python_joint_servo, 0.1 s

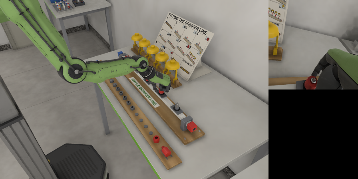R joints 10 18 68 -45 47, 538 -350 100, 11 14 -98, 75 -66 -1, 20, tips 15 22 124, 15 71 125, 7 44 73, -10 40 66. Torso joints 937. Base. Camera -48 -939 786, 45 63 -63, 78 -62 -7
arm.servo_j([0.179, 0.321, 1.195, -0.793, 0.822])
arm.gripper.move(0.020)
arm.move_thumb(0.015, 0.022, 0.124)
arm.move_index(0.015, 0.071, 0.125)
arm.move_middle(0.007, 0.044, 0.073)
arm.move_ring(-0.010, 0.040, 0.066)
torso.move(0.937)
base.move(0.000, 0.000, 0.000)

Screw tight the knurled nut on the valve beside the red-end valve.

arm.servo_j([0.199, 0.313, 1.186, -0.811, 0.653])
arm.move_thumb(0.015, 0.023, 0.124)
arm.move_index(0.015, 0.070, 0.125)
arm.move_middle(0.007, 0.044, 0.074)
